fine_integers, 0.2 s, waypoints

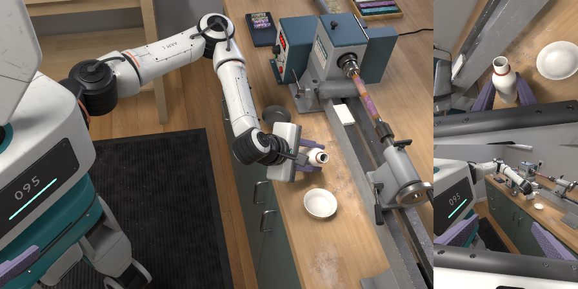R 323 -65 320, -17 88 -45, 99 14 -10, 128. L 454 535 68, 34 70 -63, 35 -72 -60, 42. Camera 633 -124 925, -37 50 -78, 81 59 0
32251,-6467,31962,-14465,-15577,-7779,12800,45371,53513,6798,-23091,-2671,-5933,4232

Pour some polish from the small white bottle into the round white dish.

32228,-6484,31985,-14460,-15574,-7779,12800,46066,52820,6256,-23183,-1035,-5173,3866
